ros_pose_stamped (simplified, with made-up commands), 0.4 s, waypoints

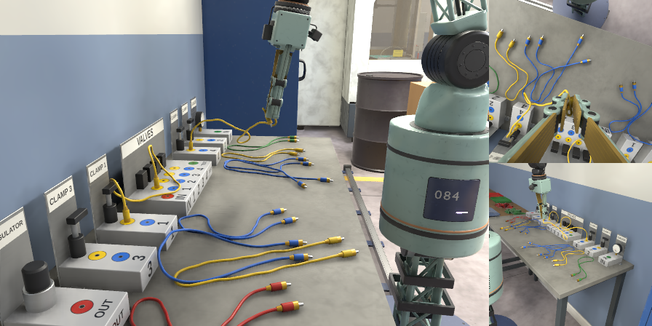R 120 -471 1059, 2 -18 -98, 98 21 -2, 12. Camera 1160 -372 1249, -94 -16 -31, -17 99 -1
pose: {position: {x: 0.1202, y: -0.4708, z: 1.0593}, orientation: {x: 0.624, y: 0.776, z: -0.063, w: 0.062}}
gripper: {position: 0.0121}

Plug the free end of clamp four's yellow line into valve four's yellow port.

pose: {position: {x: 0.0230, y: -0.5244, z: 0.9401}, orientation: {x: 0.639, y: 0.762, z: -0.071, w: 0.081}}
gripper: {position: 0.0000}
